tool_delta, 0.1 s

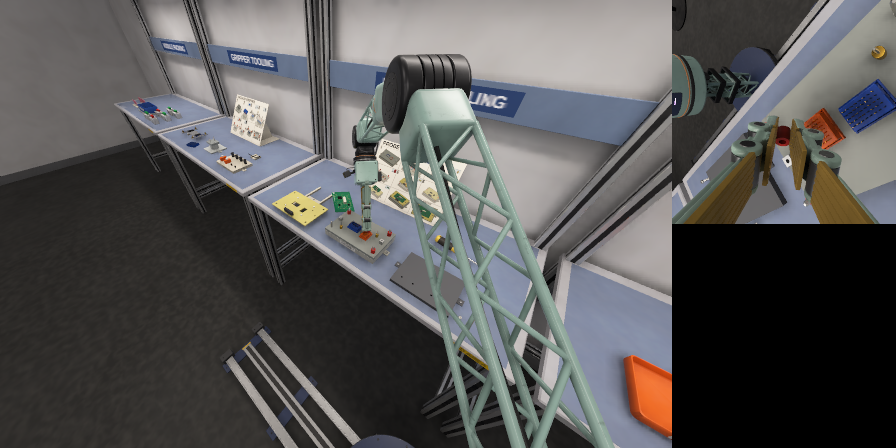R 122 612 653, 4 81 -59, 3 59 81, 16. Camera 1590, 0 68 73, 100 0 0

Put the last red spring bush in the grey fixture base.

R546513481490482519493
